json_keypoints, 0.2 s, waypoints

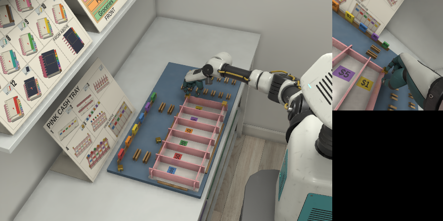R 410 -666 86, 5 -1 -100, 99 -13 5, 14, tips 15 26 124, 15 67 124, 6 43 74, -10 40 66, -21 39 60. Base. Camera 193 626 1261, 18 -69 -70, -97 -23 -2
{"arm": {"points": [404.4, -664.3, 205.6, 393.2, -663.8, 85.0, 426.7, -668.3, 86.6], "thumb": [15.0, 26.4, 124.4], "index": [15.3, 67.1, 124.3], "middle": [6.4, 43.4, 73.8], "ring": [-9.9, 40.0, 66.0], "little": [-21.5, 38.9, 59.5]}, "base": [0.0, 0.0, 0.000]}

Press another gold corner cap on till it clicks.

{"arm": {"points": [402.9, -663.9, 196.0, 388.9, -662.6, 75.7, 422.2, -667.1, 76.4], "thumb": [14.8, 26.5, 124.4], "index": [14.3, 66.3, 125.4], "middle": [6.4, 43.4, 73.5], "ring": [-9.9, 40.0, 65.4], "little": [-21.2, 38.9, 59.5]}, "base": [0.1, 0.1, 0.000]}
